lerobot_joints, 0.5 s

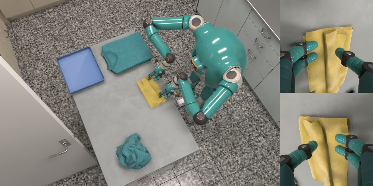R joints 90 53 -76 131 -132 90 99, 451 -93 48, 53 1 -85, -85 0 -53, 30, tips 0 -24 146, 12 23 147, -12 23 147. L joints 87 46 -73 130 -134 97 100, 444 67 47, 53 0 -84, 84 1 53, 30, tips 0 24 145, 12 -23 147, -12 -23 147. Torso joints 448. Base. Camera 888 680 1794, -16 -37 -92, -91 41 -1
{"right_j1.pos": 89.5, "right_j2.pos": 52.6, "right_j3.pos": -76.5, "right_j4.pos": 131.3, "right_j5.pos": -131.7, "right_j6.pos": 89.9, "right_j7.pos": 99.2, "right_grip.pos": 24, "right_thumb_x.pos": 0.0, "right_thumb_y.pos": -24.3, "right_thumb_z.pos": 145.5, "right_index_x.pos": 11.5, "right_index_y.pos": 22.9, "right_index_z.pos": 146.5, "right_middle_x.pos": -11.5, "right_middle_y.pos": 23.0, "right_middle_z.pos": 146.8, "left_j1.pos": 86.6, "left_j2.pos": 46.0, "left_j3.pos": -72.6, "left_j4.pos": 129.8, "left_j5.pos": -133.5, "left_j6.pos": 96.6, "left_j7.pos": 99.9, "left_grip.pos": 24, "left_thumb_x.pos": 0.0, "left_thumb_y.pos": 24.3, "left_thumb_z.pos": 145.3, "left_index_x.pos": 11.5, "left_index_y.pos": -22.9, "left_index_z.pos": 146.7, "left_middle_x.pos": -11.5, "left_middle_y.pos": -22.9, "left_middle_z.pos": 146.5, "t1.pos": 448.4, "forward.pos": 0.0, "left.pos": 0.0, "turn_left.pos": 0.0}

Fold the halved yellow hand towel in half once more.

{"right_j1.pos": 94.2, "right_j2.pos": 55.7, "right_j3.pos": -70.2, "right_j4.pos": 124.3, "right_j5.pos": -110.7, "right_j6.pos": 88.8, "right_j7.pos": 85.5, "right_grip.pos": 42, "right_thumb_x.pos": 0.0, "right_thumb_y.pos": -38.4, "right_thumb_z.pos": 145.6, "right_index_x.pos": 11.5, "right_index_y.pos": 37.8, "right_index_z.pos": 146.6, "right_middle_x.pos": -11.5, "right_middle_y.pos": 37.9, "right_middle_z.pos": 146.9, "left_j1.pos": 91.0, "left_j2.pos": 48.6, "left_j3.pos": -64.9, "left_j4.pos": 122.4, "left_j5.pos": -112.3, "left_j6.pos": 96.0, "left_j7.pos": 87.0, "left_grip.pos": 42, "left_thumb_x.pos": 0.0, "left_thumb_y.pos": 38.4, "left_thumb_z.pos": 145.4, "left_index_x.pos": 11.5, "left_index_y.pos": -37.5, "left_index_z.pos": 146.9, "left_middle_x.pos": -11.5, "left_middle_y.pos": -37.8, "left_middle_z.pos": 146.6, "t1.pos": 448.4, "forward.pos": 0.0, "left.pos": 0.0, "turn_left.pos": 0.0}
